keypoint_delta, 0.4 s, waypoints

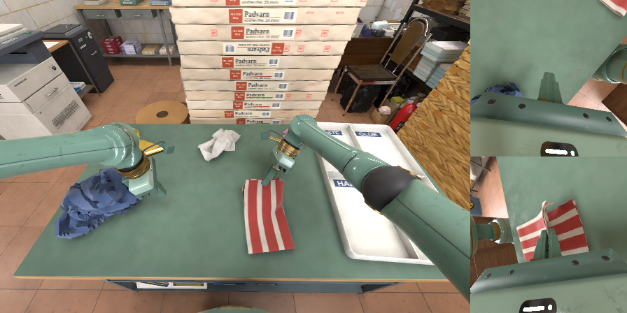R 102 543 376, -50 77 -40, 1 47 88, 3. L -210 474 291, 17 98 6, 33 0 -94, 0. Base. Head 0 48. Camera 1457, 0 74 67, 100 0 0

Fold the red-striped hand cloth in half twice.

R500498501499499495499503503 L500506499 B500500500 E500500
